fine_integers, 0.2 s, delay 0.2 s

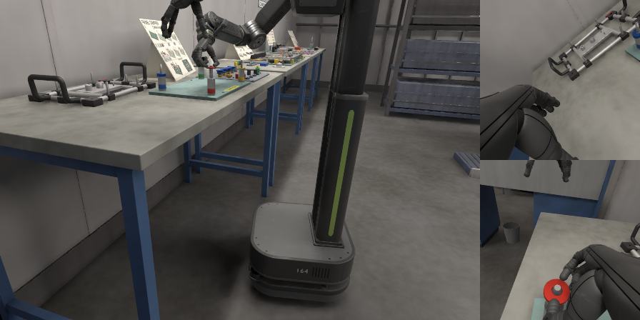R 385 121 955, -45 28 -85, 53 85 0, 17, tips 14 18 91, 15 58 92, 5 37 59, -8 35 52, -18 34 48. L 398 366 1063, 0 0 -100, -100 0 0, 81, tips 13 10 103, 18 -89 104, 3 -90 105, -11 -90 102, -24 -88 86. Base. Camera 168 1188 1071, 9 -92 -39, -99 -11 3
38478,12107,95475,-7095,-24956,-2099,1707,1397,1782,9067,1463,5841,9215,505,3657,5883,-806,3464,5247,-1812,3354,4752,39796,36594,106303,22205,-22202,-19,8060,1267,1035,10330,1773,-8903,10426,334,-8952,10525,-1053,-9011,10210,-2363,-8792,8571,0,0,0

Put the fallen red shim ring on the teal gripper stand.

38436,12101,92629,-7102,-24966,-2095,1397,1376,1910,8985,1508,5466,9091,504,3658,5874,-809,3473,5233,-1792,3355,4745,39798,36596,106300,22212,-22209,-20,8060,1267,1035,10330,1773,-8903,10426,334,-8952,10525,-1053,-9011,10210,-2363,-8792,8571,3,3,0
